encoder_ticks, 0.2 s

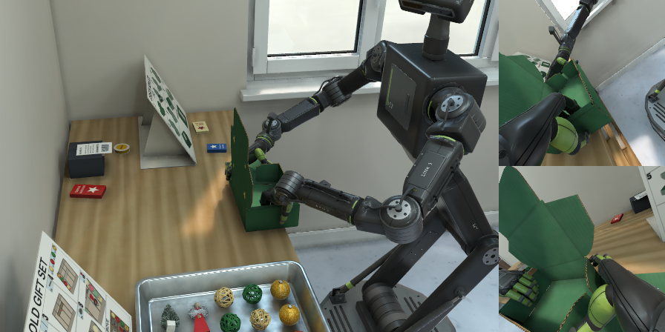R joints 16 48 -38 88 129 -29 -12, 477 -157 851, -4 93 -37, 100 4 0, 96, tips 14 -37 105, 21 130 107, 4 130 108, -12 130 105, -31 125 83. L joints 51 38 -68 92 90 -57 -49, 446 67 836, 0 -8 -100, -3 100 -8, 19, tips 15 -34 122, 21 -67 125, 4 -68 124, -13 -67 121, -27 -68 109. Torso joints 444. Base. Camera 806 1357 1791, -17 -85 -51, -98 19 2
2232,2597,1611,3055,3516,1723,1917,96,14,-37,105,21,130,107,4,130,108,-12,130,105,-31,125,83,2634,2475,1275,3094,3076,1402,1493,19,15,-34,122,21,-67,125,4,-68,124,-13,-67,121,-27,-68,109,444,0,0,2048

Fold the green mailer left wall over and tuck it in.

2231,2597,1610,3057,3515,1728,1918,96,16,-36,105,22,129,108,4,130,108,-12,130,105,-31,125,83,2629,2482,1275,3111,3060,1416,1493,11,16,-41,121,21,-63,124,4,-66,124,-13,-64,121,-27,-67,109,444,0,0,2048
